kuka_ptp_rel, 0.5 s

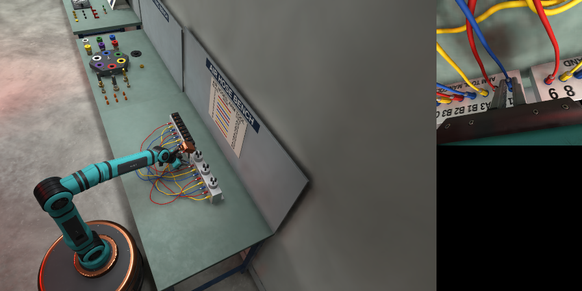R joints -5 -3 115 -24 29 33, 751 16 54, 66 -14 -74, 20 98 0, 13. Base. Camera 204 -811 1450, 45 45 -77, 78 -62 9

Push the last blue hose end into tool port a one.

PTP_REL {A1 0.34, A2 0.75, A3 -0.86, A4 0.52, A5 0.03, A6 -0.75}
GRIP(8.8)
